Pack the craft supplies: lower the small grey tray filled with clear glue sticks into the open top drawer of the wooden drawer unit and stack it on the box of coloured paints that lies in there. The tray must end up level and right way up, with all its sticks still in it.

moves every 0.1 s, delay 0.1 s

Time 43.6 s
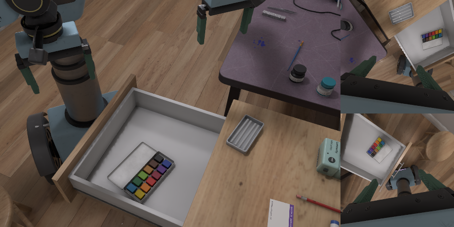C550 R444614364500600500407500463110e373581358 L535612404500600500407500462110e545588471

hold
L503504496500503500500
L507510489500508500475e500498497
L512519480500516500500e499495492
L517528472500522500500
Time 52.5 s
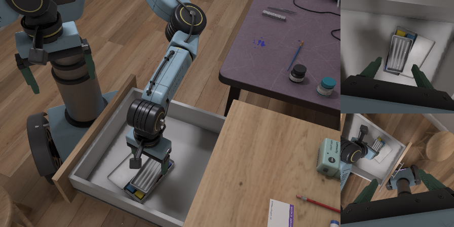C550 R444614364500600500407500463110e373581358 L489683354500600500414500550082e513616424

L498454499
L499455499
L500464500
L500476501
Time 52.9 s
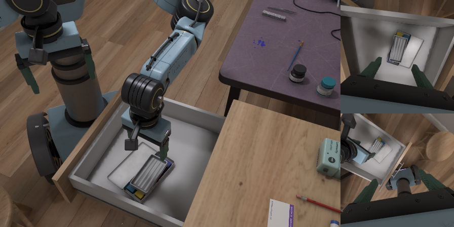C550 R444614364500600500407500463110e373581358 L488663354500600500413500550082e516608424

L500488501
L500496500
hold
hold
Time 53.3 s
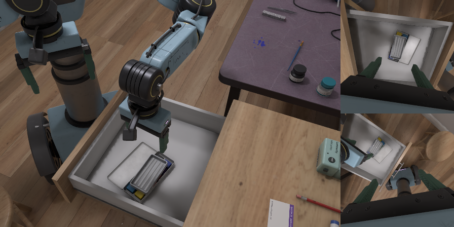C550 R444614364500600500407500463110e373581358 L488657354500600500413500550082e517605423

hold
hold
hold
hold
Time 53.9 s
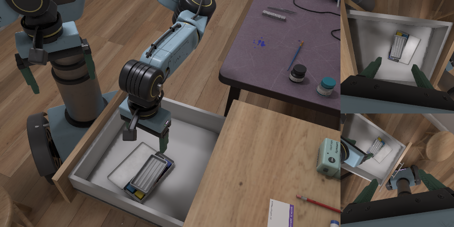C550 R444614364500600500407500463110e373581358 L488657354500600500414500550082e517605423

done
